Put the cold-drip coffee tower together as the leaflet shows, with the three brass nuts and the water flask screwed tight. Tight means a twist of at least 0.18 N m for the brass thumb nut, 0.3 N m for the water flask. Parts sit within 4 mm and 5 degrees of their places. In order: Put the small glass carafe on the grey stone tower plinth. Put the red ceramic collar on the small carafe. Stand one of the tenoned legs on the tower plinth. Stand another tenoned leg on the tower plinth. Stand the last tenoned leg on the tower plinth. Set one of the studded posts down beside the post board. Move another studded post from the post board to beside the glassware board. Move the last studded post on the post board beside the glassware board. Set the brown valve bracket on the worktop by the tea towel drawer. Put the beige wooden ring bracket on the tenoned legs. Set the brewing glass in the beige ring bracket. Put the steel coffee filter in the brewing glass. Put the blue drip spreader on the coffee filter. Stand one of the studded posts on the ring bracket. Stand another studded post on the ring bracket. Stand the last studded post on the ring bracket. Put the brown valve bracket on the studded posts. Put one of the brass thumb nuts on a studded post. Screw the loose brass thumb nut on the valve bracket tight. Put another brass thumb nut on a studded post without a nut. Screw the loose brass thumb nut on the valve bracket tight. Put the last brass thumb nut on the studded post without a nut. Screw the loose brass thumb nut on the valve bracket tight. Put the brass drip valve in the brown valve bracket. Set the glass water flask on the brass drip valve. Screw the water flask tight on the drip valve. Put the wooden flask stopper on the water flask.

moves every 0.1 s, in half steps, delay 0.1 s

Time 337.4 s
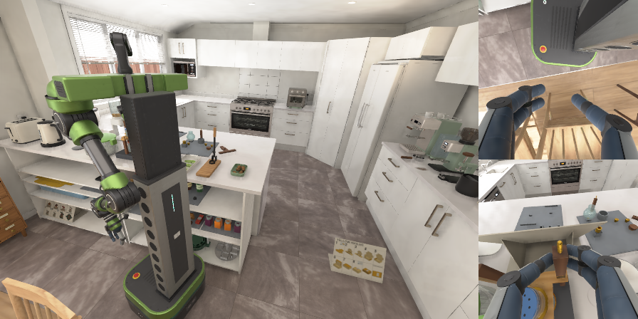C526 R296616658526558577595498469013t500487644i512518646m488518646e350643574 L339728450500600499585500447040t500529645i512472646m488472646e383627415

R501498498500502500500
R503498499
hold
hold
hold
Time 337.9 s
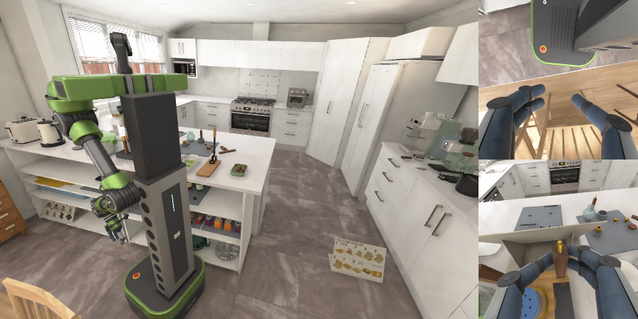C526 R296616658527558577595497468013t500487644i512518646m488518646e350642574 L339728450500600500585500447040t500529645i512472646m488472646e383627415

hold
hold
R505498498
Rt500524488i500476489m500475488
hold
R503498499
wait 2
R502506501499502497500
R502516501500504496500
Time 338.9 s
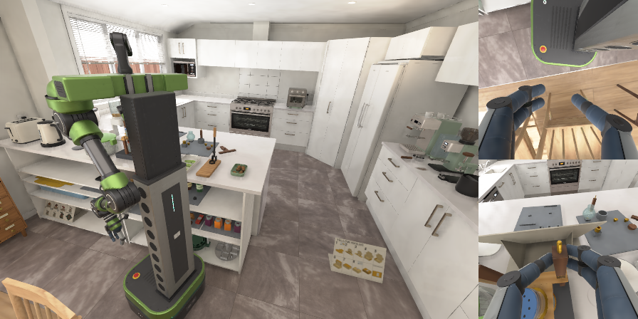C526 R296616658527558577595497468014t500487644i512518646m488517646e350642575 L339728450500600500585500447040t500529645i512472646m488472646e383627415

R503520499
R503520499
R503518499
R503516499
R503512499
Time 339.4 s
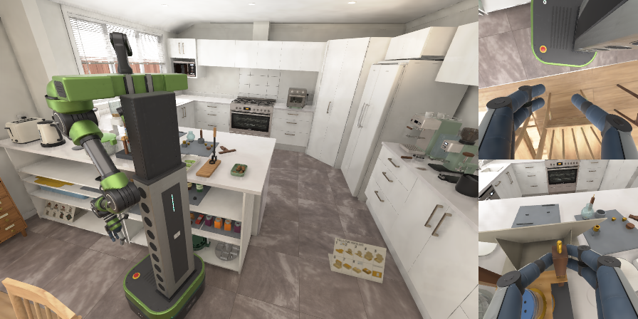C526 R297620658530558576594495467014t500487644i512518646m488517646e351643574 L339728450500600500585500447040t500529645i512472646m488472646e383627415

hold
hold
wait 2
R501508498
R501516496
R501522496
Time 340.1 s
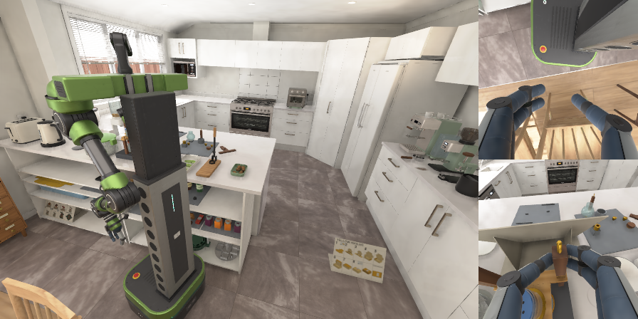C526 R297621658530558576594496467014t500487644i512518646m488517646e352644573 L339728450500600500585500447040t500529645i512472646m488472646e383627415

R503520497
hold
R503506499
hold
hold
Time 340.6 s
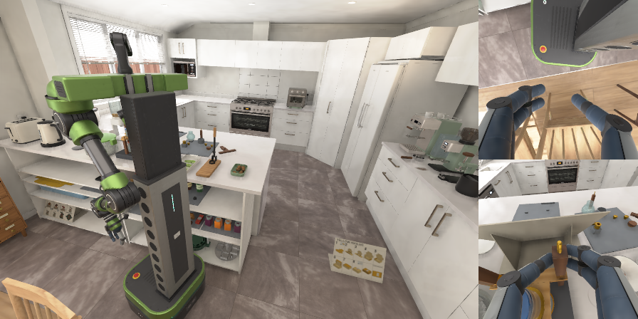C526 R297624658530558576594496467014t500487644i512518646m488517646e353645572 L339728450500600500585500447040t500529645i512472646m488472646e383627415

Rt500518492i500482493m500481492
Rt500506498i500494498m500493498
Rt500499500i500501500m500501500
Rt500498500i500502500m500502500
Rt500497500i500503500m500503500
Rt500497500i500504500m500504500
Rt500486500i500511500m500511500
Rt500487501i500508501m500509501
